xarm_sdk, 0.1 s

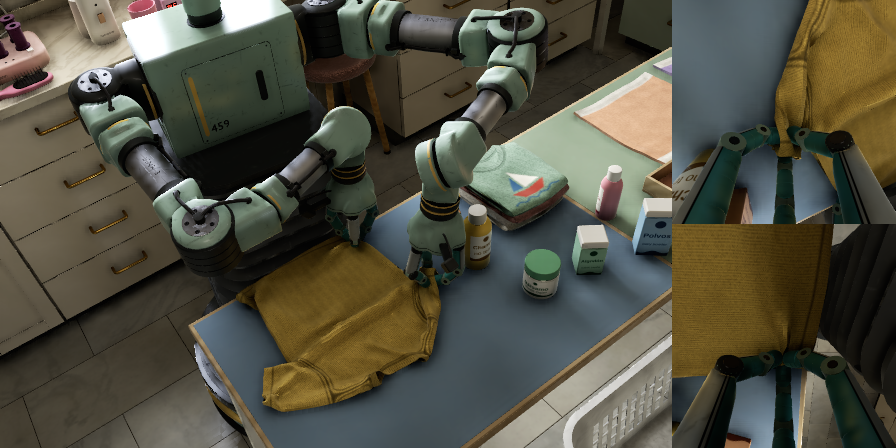R 327 102 834, 1 -6 -100, -93 37 -3, 2, tips 0 -10 144, 7 4 143, -7 4 142. L 492 165 844, 2 -14 -99, 18 -97 14, 4, tips 0 11 144, 7 -5 142, -9 -4 143. Base. Camera 1124 -199 1704, -68 23 -70, 43 89 -12
right.set_servo_cartesian([326.6, 101.7, 834.5, -178.3, -2.7, -112.0])
right.set_gripper_position(11)
right.move_thumb(0.0, -10.5, 143.9)
right.move_index(7.2, 3.6, 142.6)
right.move_middle(-7.4, 3.5, 142.3)
left.set_servo_cartesian([491.9, 165.0, 844.3, 172.0, 0.5, 10.2])
left.set_gripper_position(21)
left.move_thumb(0.0, 11.0, 143.7)
left.move_index(7.0, -4.6, 142.3)
left.move_middle(-9.1, -3.8, 143.1)
base.move(0.0, 0.0, 0.0)

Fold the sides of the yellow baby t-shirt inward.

right.set_servo_cartesian([326.9, 100.5, 839.2, -178.3, -2.7, -112.0])
right.set_gripper_position(24)
right.move_thumb(0.0, 4.6, 134.9)
right.move_index(-11.7, -6.4, 129.5)
right.move_middle(10.5, -5.6, 129.9)
left.set_servo_cartesian([492.3, 163.8, 853.8, 172.0, 0.5, 10.2])
left.set_gripper_position(13)
left.move_thumb(0.0, -3.9, 134.7)
left.move_index(-10.0, 5.8, 129.6)
left.move_middle(10.6, 5.8, 129.6)
